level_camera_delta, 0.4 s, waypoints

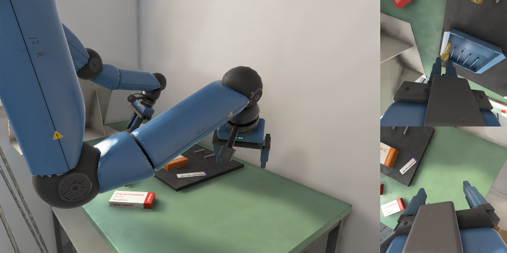R 127 260 636, 14 84 52, 96 0 -27, 94. L -239 340 1141, -49 87 1, 59 34 -73, 15. Base. Camera 405, 1 28 96, 100 -2 0

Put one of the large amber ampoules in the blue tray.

R500500500 L503519501500500500497 B500500500
